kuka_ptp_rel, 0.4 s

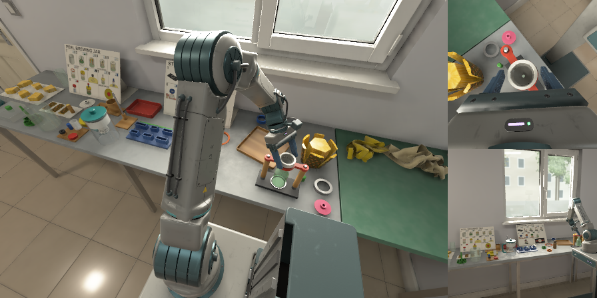R joints 82 31 -24 107 -24 58 -56, -135 -414 176, -47 30 -83, 54 84 0, 78. Torso joints 499. Base. Head -72 49. Camera -52 75 733, 21 -63 -75, -95 -32 0

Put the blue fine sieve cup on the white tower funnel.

PTP_REL {A1 -0.30, A2 -2.11, A3 -0.24, A4 -1.25, A5 -0.03, A6 3.03, A7 -1.30}
